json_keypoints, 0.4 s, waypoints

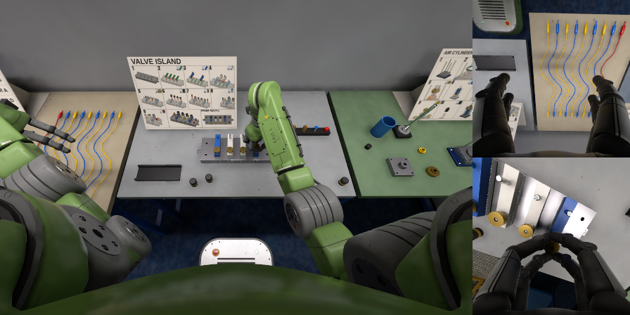R 487 -75 104, 0 0 -100, 45 -89 0, 0, tips 18 -5 146, 18 6 146, -18 6 146, -18 -5 146. L 402 576 252, 0 0 -100, 0 100 0, 126, tips 18 74 147, 18 -74 147, -18 -74 147, -18 74 147. Base. Head 0 62. Camera 98 2 746, 47 0 -88, 0 -100 0
{"right": {"points": [487.2, -75.3, 224.2, 482.8, -66.4, 104.2, 491.7, -84.3, 104.2], "thumb": [18.3, -4.7, 145.6], "index": [18.4, 6.0, 145.9], "middle": [-18.4, 6.1, 146.1], "ring": [-18.4, -4.5, 146.0]}, "left": {"points": [402.2, 575.8, 371.7, 402.1, 648.9, 251.7, 402.0, 502.8, 251.7], "thumb": [18.4, 74.0, 146.6], "index": [18.4, -74.1, 146.5], "middle": [-18.4, -74.1, 146.5], "ring": [-18.4, 74.1, 146.5]}, "base": [0.0, 0.0, 0.000], "head": [0.001, 1.082]}

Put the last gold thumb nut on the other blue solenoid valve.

{"right": {"points": [485.0, -77.4, 220.2, 480.9, -68.3, 100.2, 489.6, -86.3, 100.2], "thumb": [18.1, 7.5, 139.5], "index": [18.4, -12.4, 135.6], "middle": [-18.4, -13.5, 136.1], "ring": [-18.4, 15.1, 135.7]}, "left": {"points": [402.0, 575.5, 371.8, 400.9, 648.5, 251.8, 402.0, 502.4, 251.8]}, "base": [0.4, 0.1, 0.000], "head": [0.000, 1.081]}
